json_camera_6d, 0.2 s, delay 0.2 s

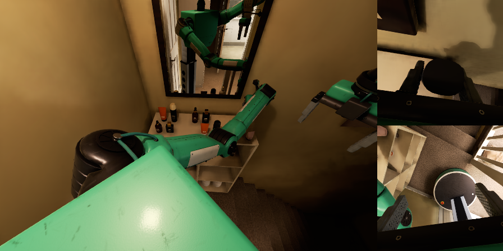R 370 15 352, 3 67 74, 53 62 -58, 110. L 397 -139 871, 4 13 99, 100 5 -5, 51. Camera 672, 0 -70 -72
{"right": {"position": [0.370, 0.015, 0.352], "rotation": [0.845, -0.416, 0.335, 0.533, 0.617, -0.579], "gripper": 0.110}, "left": {"position": [0.397, -0.139, 0.871], "rotation": [0.058, -0.990, 0.129, 0.998, 0.052, -0.045], "gripper": 0.051}}

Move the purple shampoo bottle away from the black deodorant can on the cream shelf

{"right": {"position": [0.369, 0.015, 0.352], "rotation": [0.845, -0.416, 0.334, 0.533, 0.617, -0.579], "gripper": 0.110}, "left": {"position": [0.397, -0.139, 0.870], "rotation": [0.057, -0.990, 0.130, 0.998, 0.052, -0.046], "gripper": 0.075}}
